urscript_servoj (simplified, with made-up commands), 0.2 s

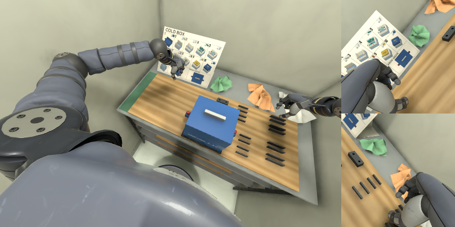R joints 100 58 -119 97 76 -34 27, 594 -289 205, 0 0 -100, 94 35 0, 17, tips 15 24 124, 15 70 126, 6 43 74, -10 40 66, -21 39 60. L joints 64 55 -72 101 58 -56 30, 589 233 202, 0 0 -100, -94 33 0, 17, tips 15 -25 124, 15 -69 125, 6 -43 74, -10 -40 66, -21 -39 60. Torso joints 809. Base. Camera 109 30 683, 44 23 -87, 45 -89 0
right: servoj([1.7437, 1.0149, -2.0836, 1.6843, 1.3336, -0.5912, 0.4673])
right: rq_move(209)
right: set_thumb([0.015, 0.024, 0.124])
right: set_index([0.015, 0.070, 0.126])
right: set_middle([0.006, 0.043, 0.074])
right: set_ring([-0.010, 0.040, 0.066])
right: set_little([-0.021, 0.039, 0.060])
left: servoj([1.1185, 0.9554, -1.2512, 1.7622, 1.0050, -0.9803, 0.5249])
left: rq_move(211)
left: set_thumb([0.015, -0.025, 0.124])
left: set_index([0.015, -0.069, 0.125])
left: set_middle([0.006, -0.043, 0.074])
left: set_ring([-0.010, -0.040, 0.066])
left: set_little([-0.021, -0.039, 0.060])
set_torso([0.809])
set_base([0.000, 0.000, 0.0000])

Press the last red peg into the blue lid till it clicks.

halt
